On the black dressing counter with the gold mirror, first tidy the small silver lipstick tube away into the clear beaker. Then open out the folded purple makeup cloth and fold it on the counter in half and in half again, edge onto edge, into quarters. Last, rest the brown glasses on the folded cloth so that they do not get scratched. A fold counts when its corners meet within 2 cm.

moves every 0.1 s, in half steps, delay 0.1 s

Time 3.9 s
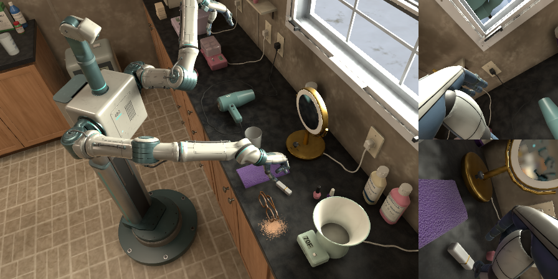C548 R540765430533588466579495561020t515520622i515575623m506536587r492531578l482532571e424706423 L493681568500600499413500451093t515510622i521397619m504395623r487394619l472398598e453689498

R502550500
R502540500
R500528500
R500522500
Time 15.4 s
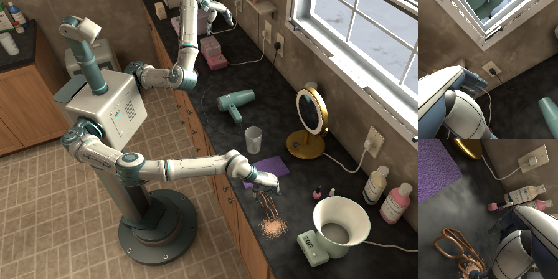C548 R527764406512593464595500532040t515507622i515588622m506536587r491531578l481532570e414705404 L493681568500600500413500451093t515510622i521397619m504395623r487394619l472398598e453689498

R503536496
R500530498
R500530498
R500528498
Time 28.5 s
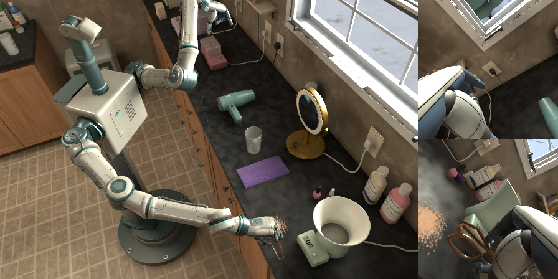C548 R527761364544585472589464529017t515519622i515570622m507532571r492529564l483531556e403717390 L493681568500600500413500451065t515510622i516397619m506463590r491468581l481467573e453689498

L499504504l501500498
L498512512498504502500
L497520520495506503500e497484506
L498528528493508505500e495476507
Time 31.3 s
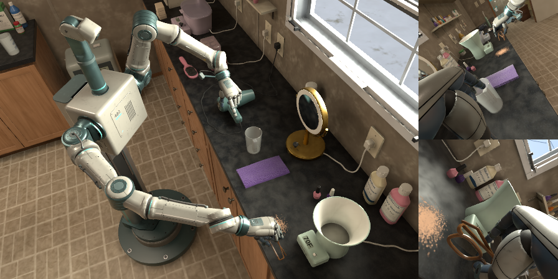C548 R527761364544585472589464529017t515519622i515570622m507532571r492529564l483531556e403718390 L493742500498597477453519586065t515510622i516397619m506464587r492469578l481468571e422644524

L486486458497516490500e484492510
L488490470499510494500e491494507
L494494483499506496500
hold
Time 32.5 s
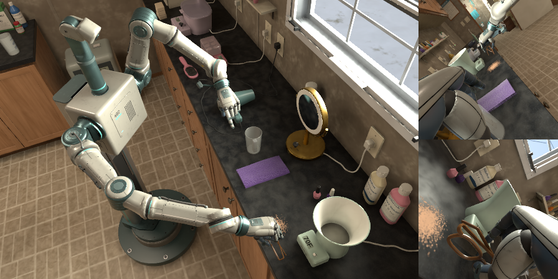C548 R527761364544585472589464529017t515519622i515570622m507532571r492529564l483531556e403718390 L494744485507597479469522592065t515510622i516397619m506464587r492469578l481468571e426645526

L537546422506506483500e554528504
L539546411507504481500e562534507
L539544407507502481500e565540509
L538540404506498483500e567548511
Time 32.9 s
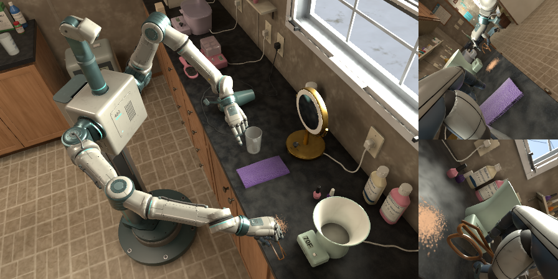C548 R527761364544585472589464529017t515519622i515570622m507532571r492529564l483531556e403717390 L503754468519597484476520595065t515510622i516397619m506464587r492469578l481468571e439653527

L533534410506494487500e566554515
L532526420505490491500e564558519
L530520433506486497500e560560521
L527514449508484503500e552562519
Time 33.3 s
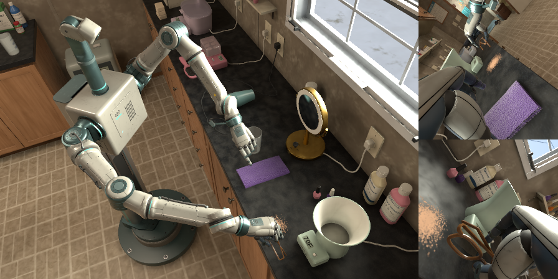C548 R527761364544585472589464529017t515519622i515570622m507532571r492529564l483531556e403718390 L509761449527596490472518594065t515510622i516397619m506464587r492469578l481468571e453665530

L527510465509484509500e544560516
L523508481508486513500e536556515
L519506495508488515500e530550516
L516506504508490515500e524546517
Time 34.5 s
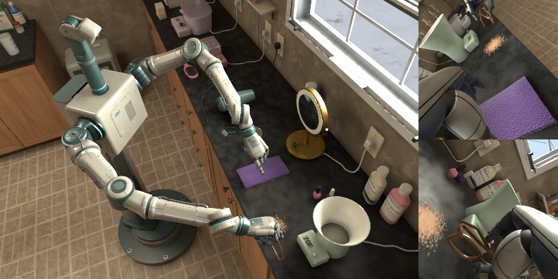C548 R527761364544585472589464529017t515519622i515570622m507532571r492529564l483531556e403718390 L516765446506600506456497590065t515510622i516397619m506464587r492469578l481468571e465686537

Li505509503
Li505516504
Li505515504
Li503508502
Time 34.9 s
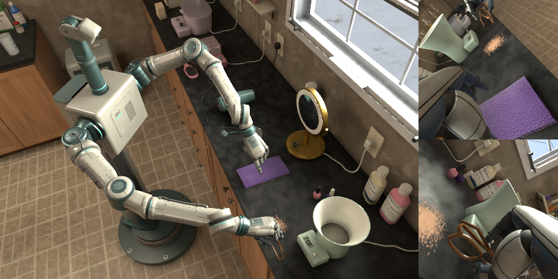C548 R527761364544585472589464529017t515519622i515570622m507532571r492529564l483531556e403718390 L516765446506600506456497590058t515510622i521410623m506464587r492469578l481468571e465686537

Li502507501
Li501510501
Li500510501
Li499509500
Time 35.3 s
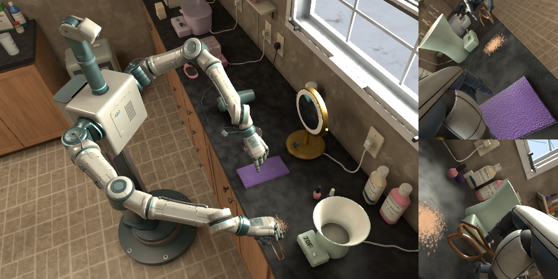C548 R527761364544585472589464529017t515519622i515570622m507532571r492529564l483531556e403718390 L516765446506600506456497590053t515510622i523421624m506464587r492469578l481468571e465686537

Li499511500
Li499510499
Li500508499
Li500509499
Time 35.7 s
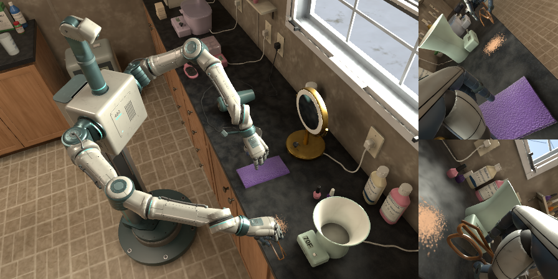C548 R527761364544585472589464529017t515519622i515570622m507532571r492529564l483531556e403718390 L516765446506600506456497590047t515510622i522433623m506464587r492469578l481468571e465686537

L500504500
L497526495i499507499
L491548493500498500500
L493548493
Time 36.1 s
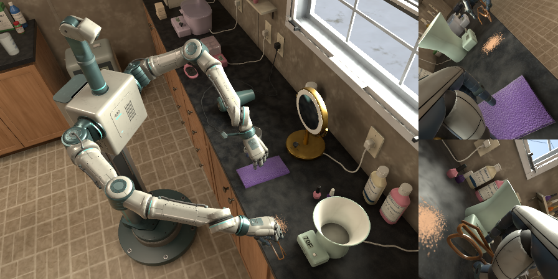C548 R527761364544585472589464529017t515519622i515570622m507532571r492529564l483531556e403718390 L515770445506600506455497589043t515510622i521441622m506464587r492469578l481468571e466687535

L497540495
L498528498
L498522502
L500512502
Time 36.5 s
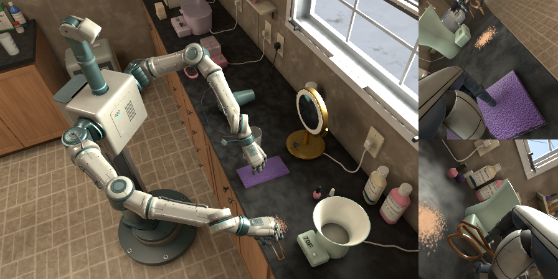C548 R527761364544585472589464529017t515519622i515570622m507532571r492529564l483531556e403718390 L515777445506600506455497589042t515510622i521442622m506464587r492469578l481468571e466689533

hold
hold
L487502494
L473502488
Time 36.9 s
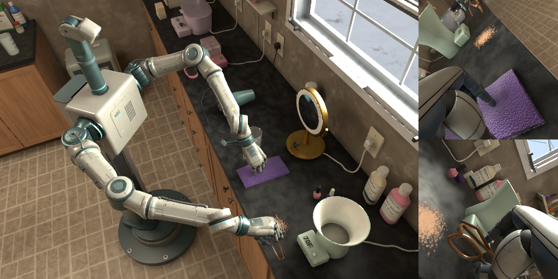C548 R527761364544585472589464529017t515519622i515570622m507532571r492529564l483531556e403718390 L513777444506600506455497589042t515510622i521442622m506464587r492469578l481468571e466689532

L466502485
L470502486
L483502492
Rt502511498m500500499 L494502497
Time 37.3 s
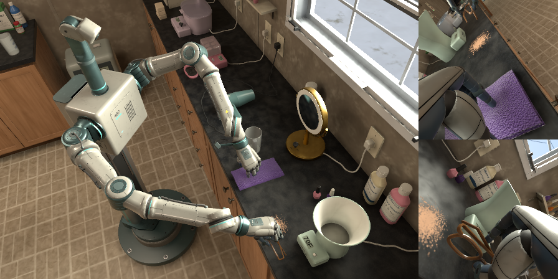C548 R527761364544585472589464529017t515519622i515570622m507532571r492529564l483531556e403718390 L508778442506600506455497589042t515510622i521443622m506464587r492469578l481468571e464685529

hold
hold
Lt501493500
Lt502485501
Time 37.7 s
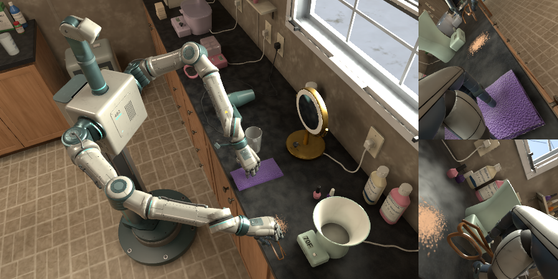C548 R527761364544585472589464529017t516519622i515569622m507532570r492529564l483531556e403718390 L508777442506600506455497589038t516506622i521443622m506464587r492469578l481468571e464685529

Lt503477503
Lt503466502
Lt504464497
Lt505463492
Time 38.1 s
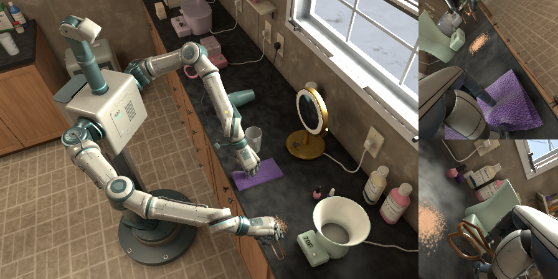C548 R527761364544585472589464529017t516519622i515569622m507532570r492529564l483531556e403718390 L508777442506600506455497589005t519472624i521441622m506464587r492469578l481468571e464685529

Lt505465488
Rt499511498 L500504500t505471487
hold
hold
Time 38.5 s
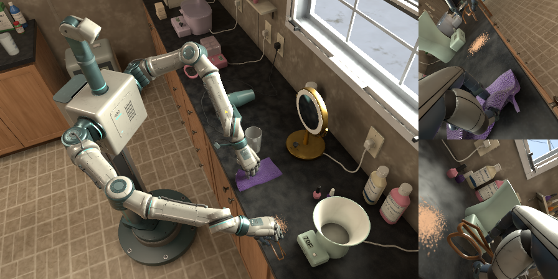C548 R527761364544585472589464529017t515519622i515570622m507532570r492529564l483531556e403718390 L508777442506600506455497589000t521456620i521437623m506464587r492469578l481468571e464685529

Lt503484491
hold
hold
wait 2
L503482490498500500500e503504506
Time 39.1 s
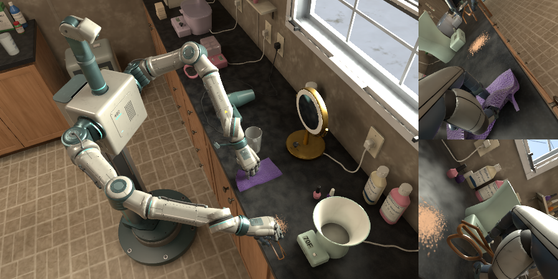C548 R527761364544585472589464529017t514519622i515570622m507532570r492529564l483531556e403718390 L508777442506600506455497589000t521455620i521436623m506464587r492469578l481468571e464685529

L507462481
L512452473496500499500
L510458471494500497500
L506474483494500497500
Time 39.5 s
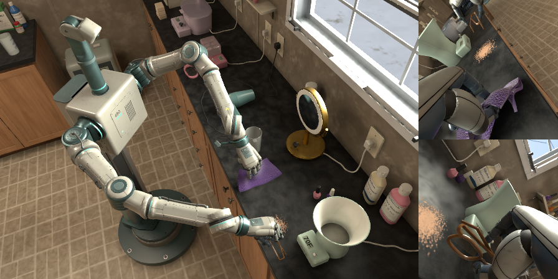C548 R527761364544585472589464529017t514519622i515570622m507532570r492529564l483531556e403718390 L510769437507600503455501589000t521455619i521435623m506464587r492469578l481468571e464684529

L501490494
Rt502511498
hold
hold
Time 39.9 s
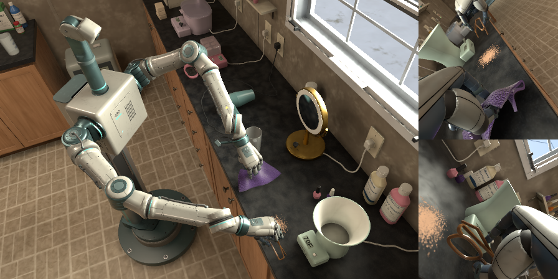C548 R527761364544585472589464529017t515519622i515569622m507532570r492529564l483531556e403718390 L510768436507600501455502589000t521455619i521435623m506464587r492469578l481468571e464684529

hold
hold
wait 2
L495514509504500503500
L489530521506500503500
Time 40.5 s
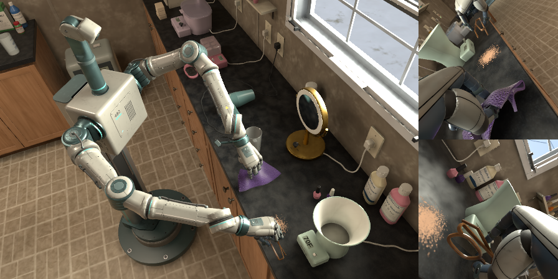C548 R527761364544585472589464529017t516519622i515569622m507532570r492529564l483531556e403718390 L509770437506600503455500589000t521455619i521435623m506464587r492469578l481468571e464684530

L487534522506500501500
L490530517504500501500
L492528513
L497526510
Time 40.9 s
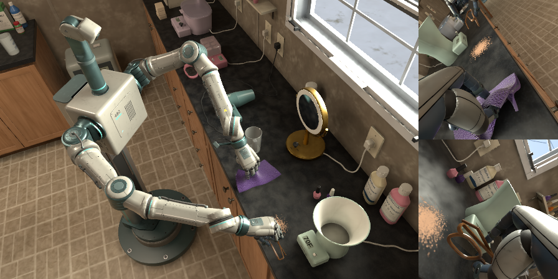C548 R527761364544585472589464529017t516519622i515569622m507532570r492529564l483531556e403718390 L507776441506600505455498589000t521455619i521435623m506464587r492469578l481468571e464684529

hold
L500506502
Rt500511498
hold
Lt500504502i500503500
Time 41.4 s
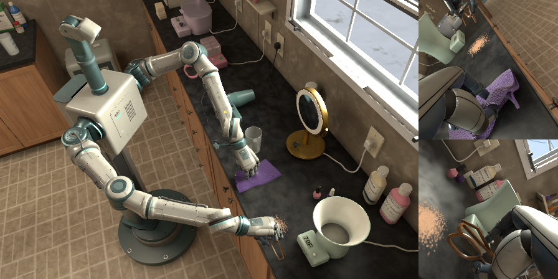C548 R527761364544585472589464529017t515519622i515569622m507532570r492529564l483531556e403718390 L507777441506600505455498589000t521454619i521435623m506464587r492469578l481468571e464684529

Lt498526503i500507498
Lt497534505
Lt496533502i500506499
Lt497520500i499505499
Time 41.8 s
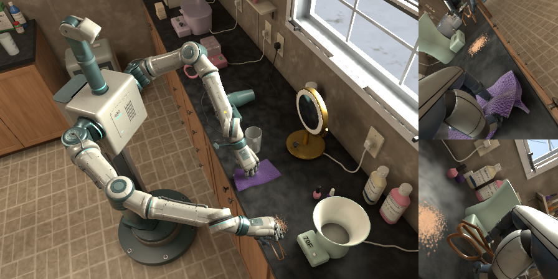C548 R527761364544585472589464529017t515519622i515570622m507532570r492529564l483531556e403718390 L507777441506600505455498589018t519485624i521441622m506464587r492469578l481468571e464684529

Lt498515499
Lt498516499i500501500
Lt498516499
hold
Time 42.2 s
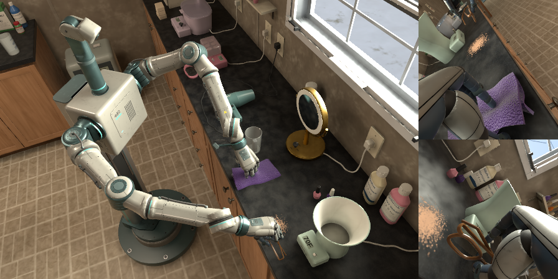C548 R527761364544585472589464529017t515519622i515570622m507532570r492529564l483531556e403718390 L507777441506600505455498589034t516502623i521443622m506464587r492469578l481468571e464684529

hold
L504478501
L508458501
L512446504e499492524
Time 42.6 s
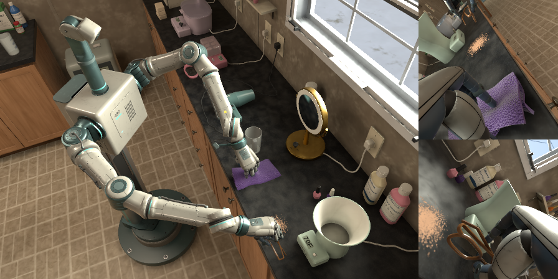C548 R527761364544585472589464529017t515519622i515570622m507532570r492529564l483531556e403718390 L508773442506600506455498589042t515510622i521443622m506464587r492469578l481468571e464683531

L510450503e499494522
L506470503
L502490500
hold
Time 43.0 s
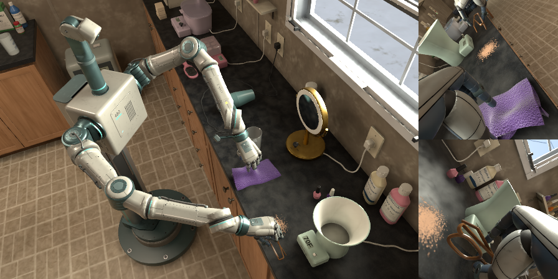C548 R527761364544585472589464529017t515519622i515570622m507532570r492529564l483531556e403718390 L509766442506600505455498589042t515510622i521443622m506464587r492469578l481468571e463682534

hold
L501516506496498499500
L500532512492498499500
L500540516492498497500
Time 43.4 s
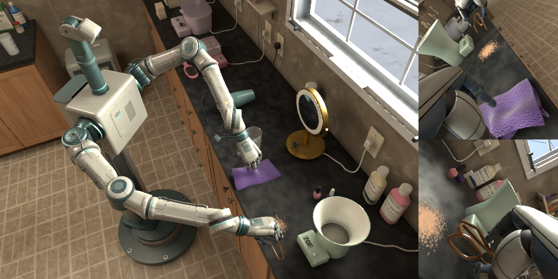C548 R527761364544585472589464529017t515519622i515570622m507532570r492529564l483531556e403718390 L509770443506600503454500589042t515510622i521443622m506464587r492469578l481468571e464682534

L502536516492498497500
L501522508
L500508502
hold
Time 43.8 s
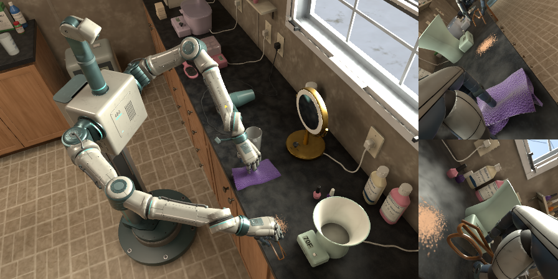C548 R527761364544585472589464529017t515519622i515570622m507532570r492529564l483531556e403718390 L510775445507600499453504588042t515510622i521443622m506464587r492469578l481468571e464682534

hold
Lt501493500
Lt503484501
Lt503477503
Lt504466502
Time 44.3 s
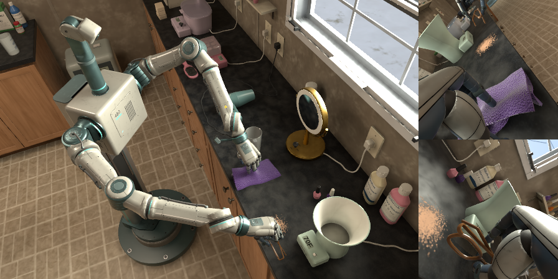C548 R527761364544585472589464529017t515519622i515570622m507532570r492529564l483531556e403718390 L509775445507600500453504588028t517496624i521443622m506464587r492469578l481468571e464682534

Lt504464497
Lt505463492
Lt504468487
Lt503476489
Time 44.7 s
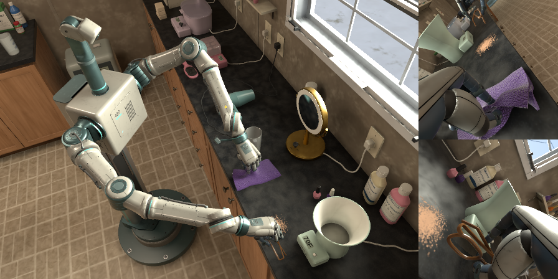C548 R527761364544585472589464529017t515519622i515570622m507532570r492529564l483531556e403718390 L509774445507600500453504588000t521458620i522439622m506464587r492469578l481468571e464682534

Lt503482490
hold
hold
hold
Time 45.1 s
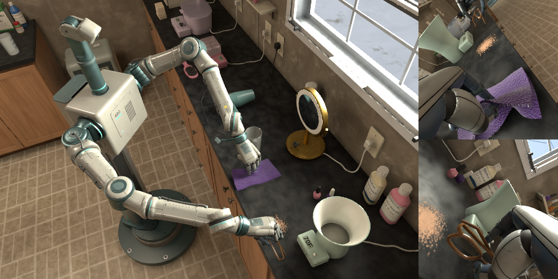C548 R527761364544585472589464529017t515519622i515570622m507532570r492529564l483531556e403718390 L509774445507600499453504588000t522452618i522436623m506464587r492469578l481468571e464682534

Rt499511498
hold
hold
L502498498
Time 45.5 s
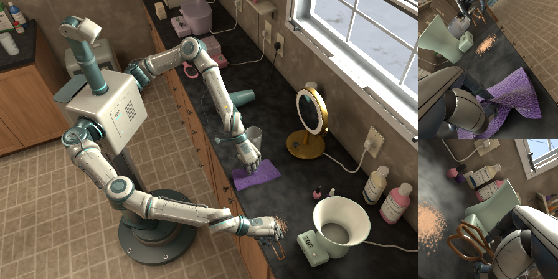C548 R527761364544585472589464529017t514519622i515570622m507532570r492529564l483531556e403718390 L509774445507600499453504588000t522452618i522436623m506464587r492469578l481468571e463682534

L506484489502500500500
L509468477504498501500
L510464469
L511466463502500500500
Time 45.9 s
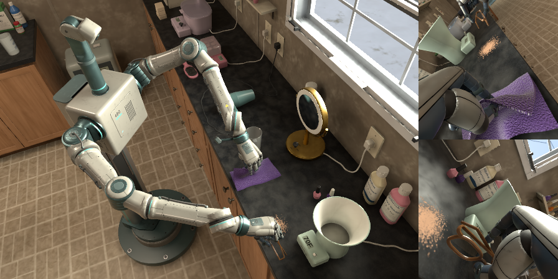C548 R527761364544585472589464529017t514519622i515570622m507532570r492529564l483531556e403718390 L511769441507600501453502588000t522452618i522436623m506464587r492469578l481468571e463682532

L514476460
Rt502511498 L516484458
L516498456
L516508456
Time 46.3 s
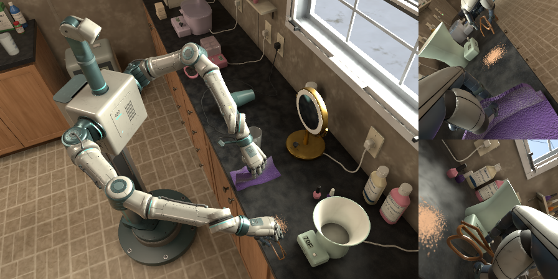C548 R527761364544585472589464529017t515519622i515569622m507532570r492529564l483531556e403718390 L515766431507600502453501588000t522452618i522436623m506464587r492469578l481468571e464687525

L516518458
L515524462
L513532465
L510534469
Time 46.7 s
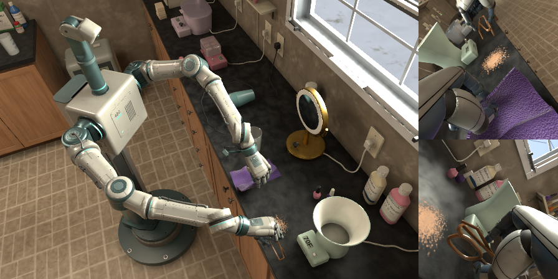C548 R527761364544585472589464529017t515519622i515569622m507532570r492529564l483531556e403718390 L517772422506600502453501588000t522452618i522436623m506464587r492469578l481468571e464695516

L506522483
hold
hold
hold
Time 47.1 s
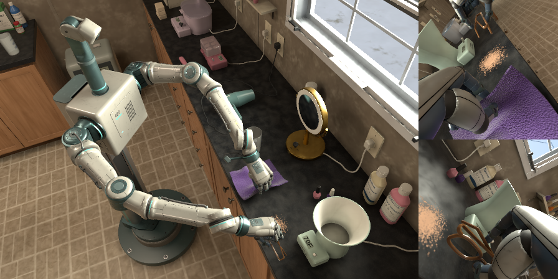C548 R527761364544585472589464529017t515519622i515569622m507532570r492529564l483531556e403718390 L518774421507600502453502588000t522452618i522436623m506464587r492469578l481468571e464698514

hold
hold
hold
L505502491496500497500
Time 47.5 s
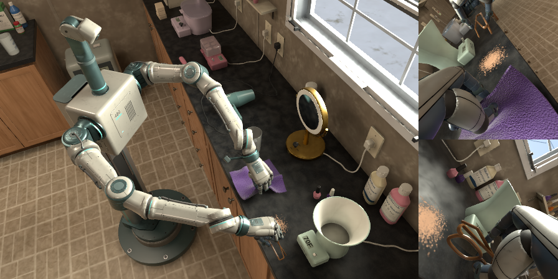C548 R527761364544585472589464529017t515519622i515569622m507532570r492529564l483531556e403718390 L518774421507600502453502588000t522452618i522436623m506464587r492469578l481468571e464698514

L509506481490500497500e503522496
L509508477488500496500
L513508480488500496500
L509508479489500494500
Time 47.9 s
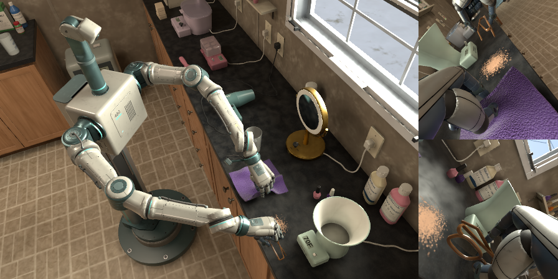C548 R527761364544585472589464529017t515519622i515569622m507532570r492529564l483531556e403718390 L520775416509599494453510588000t522452618i522436623m506464587r492469578l481468571e464702512

L509506481489500494500
L506504489492500497500
hold
hold
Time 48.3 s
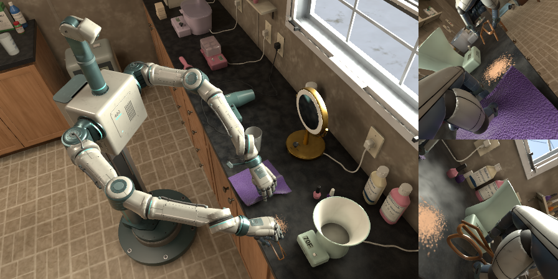C548 R527761364544585472589464529017t515519622i515569622m507532570r492529564l483531556e403718390 L522776414512599489453515587000t522452618i522435623m506464587r492469578l481468571e464705511

hold
Lt499505503i499494500
Li498489501
Li499488501
Li500488500
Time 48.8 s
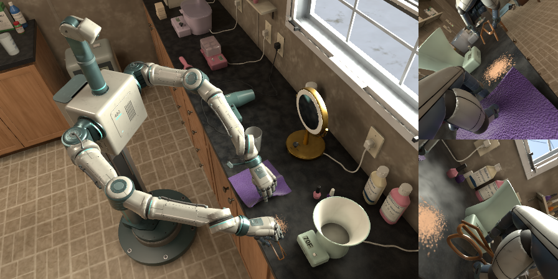C548 R527761364544585472589464529017t515519622i515569622m507532570r492529564l483531556e403718390 L522776414512599489453515587000t521456620i520426624m506464587r492469578l481468571e464705511

Li500488500
Li500488499
Li500489498
hold
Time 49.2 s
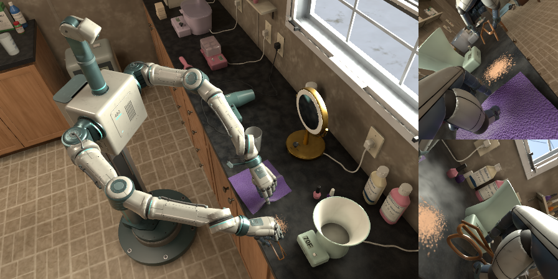C548 R527761364544585472589464529017t515519622i515569622m507532570r492529564l483531556e403718390 L522776414512599489453515587005t521457621i521410622m506464587r492469578l481468571e464705511

hold
Li500500501
Li500503501
Li500501500
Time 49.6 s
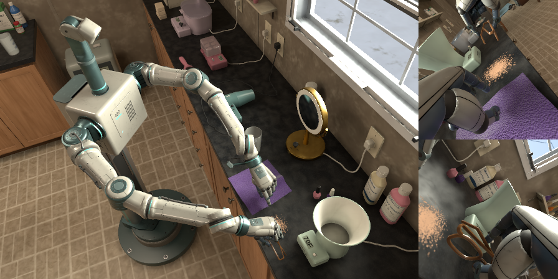C548 R527761364544585472589464529017t515519622i515569622m507532570r492529564l483531556e403718390 L522776414512599489453515587005t521457621i521410623m506464587r492469578l481468571e464705511

L500500498498500500500i500499500
L504502488493494493500
L509500481488490488500i500498500
L510488475489492490500
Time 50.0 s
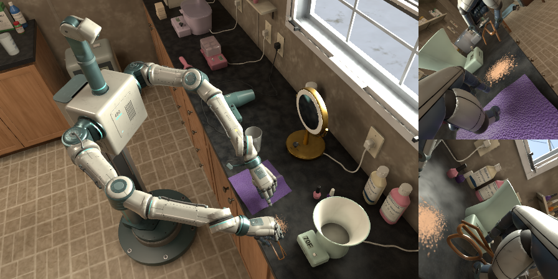C548 R527761364544585472589464529017t515519622i515569622m507532570r492529564l483531556e403718390 L523776411517597484450523584007t521457621i521408622m506464587r492469578l481468571e462703509

L514478476
L521470491501496496500
L527468510503492492500
L540474530504488488500
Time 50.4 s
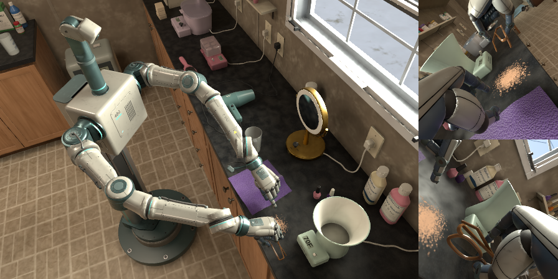C548 R527761364544585472589464529017t515519622i515569622m507532570r492529564l483531556e403718390 L527770409521596484448525582007t521457621i521408622m506464587r492469578l481468571e461701506

L552486544504484484500
L558494551506484483500
L556494550506484483500e488478486
L534494531504490488500e491486489
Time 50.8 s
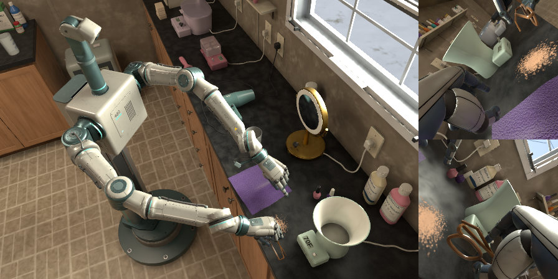C548 R527761364544585472589464529017t515519622i515569622m507532570r492529564l483531556e403718390 L539768420534594491442528577007t521457621i521408622m506464587r492469578l481468571e459696504

hold
hold
L500502500
L502506500502498498500
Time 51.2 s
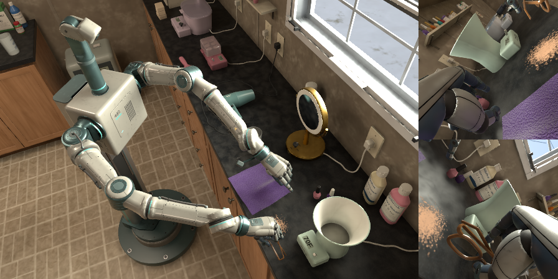C548 R527761364544585472589464529017t515519622i515569622m507532570r492529564l483531556e403718390 L541768421536593492442529576007t521457621i521408622m506464587r492469578l481468571e458695504

L506520499507496493500
L510532497512496486500
L509532495510496487500
L505526495505498491500
